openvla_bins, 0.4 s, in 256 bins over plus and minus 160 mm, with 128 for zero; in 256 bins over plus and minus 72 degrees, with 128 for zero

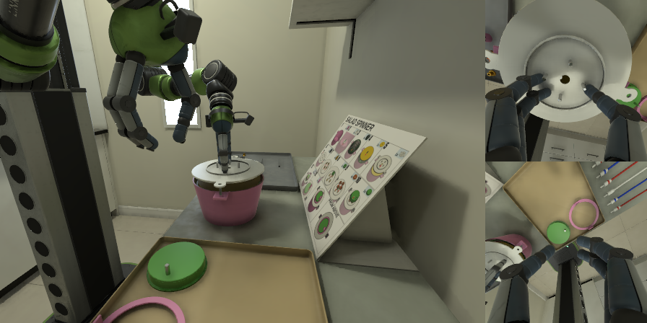R -106 -36 293, 0 96 29, -60 23 -76, 33, tips 0 -26 146, 12 24 146, -12 24 146. L -49 4 613, 4 95 30, 7 29 -95, 54, tips 0 36 145, 12 -41 146, -12 -30 146. Base. Camera 336, -1 -96 -29

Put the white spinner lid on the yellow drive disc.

128 128 128 128 128 128 68 128 128 128 128 128 128 128 128 128 128 126 127 127 128 127 79 128 128 128 128 128 128 128 128 128 128 128 128
